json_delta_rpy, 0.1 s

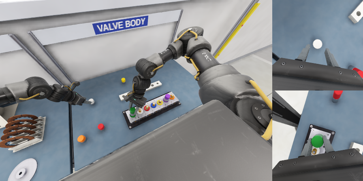R 349 -118 110, -21 36 -91, 87 50 0, 35. L 575 149 81, 20 -35 -92, -86 -50 1, 51. Base. Camera 117 -31 653, 54 -26 -80, -43 -90 0

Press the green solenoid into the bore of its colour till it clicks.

{"right": {"position": {"x": -0.1, "y": 1.2, "z": -5.1}, "rotation": {"roll": -2.2, "pitch": -0.7, "yaw": -0.1}, "grip": 0.00}}
